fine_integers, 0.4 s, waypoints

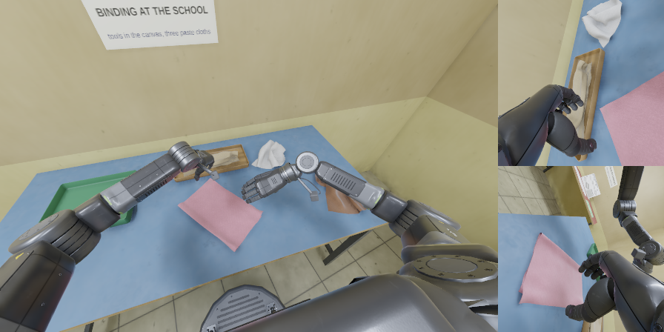R 407 -147 126, 37 35 -86, -35 91 23, 64, tips 15 7 125, 21 86 125, 4 86 125, -12 87 122, -28 88 109. L 579 32 127, 20 26 -94, -75 66 3, 64, tips 15 -8 125, 21 -87 126, 4 -87 125, -13 -86 121, -27 -87 109. Base. Camera 71 -23 664, 66 -19 -73, -27 -96 0
40715,-14664,12556,-4052,26379,4203,6385,1506,725,12469,2077,8610,12512,390,8609,12530,-1228,8690,12152,-2755,8838,10886,57920,3158,12682,-11549,25945,2365,6413,1528,-752,12459,2101,-8664,12564,411,-8666,12550,-1277,-8635,12146,-2678,-8680,10937,0,0,0

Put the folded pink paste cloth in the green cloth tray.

44418,-13175,11926,217,29248,2442,6479,1512,655,12465,2073,8655,12510,395,8651,12529,-1225,8783,12148,-2763,9003,10883,53074,7257,13076,-17252,24964,-180,6514,1534,-682,12455,2096,-8715,12561,416,-8722,12550,-1273,-8694,12143,-2784,-8931,10937,-3,-3,-2
